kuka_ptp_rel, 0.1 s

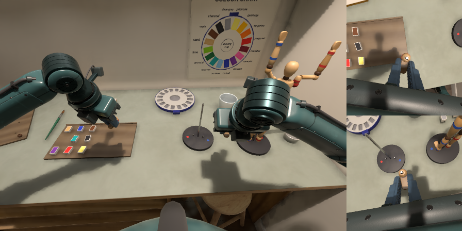R joints 58 40 -53 133 48 -111 73, 423 -157 174, 51 -3 -86, -6 -100 0, 15. L joints 66 50 -56 119 69 -95 41, 462 190 170, 33 -11 -94, -32 -95 0, 15. Torso joints 367. Base. Head 0 41. Camera 113 -1 503, 75 0 -66, 0 -100 0

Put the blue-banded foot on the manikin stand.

R: PTP_REL {A1 -0.01, A2 0.04, A3 0.03, A4 0.10, A5 0.02, A6 -0.03, A7 0.04}
R: GRIP(0.0)
L: PTP_REL {A1 0.02, A2 0.01, A3 0.01, A4 0.10, A5 0.00, A6 -0.05, A7 0.08}
L: GRIP(0.0)
SET_base({forward -0.2, left -3.2, turn_left -0.02})
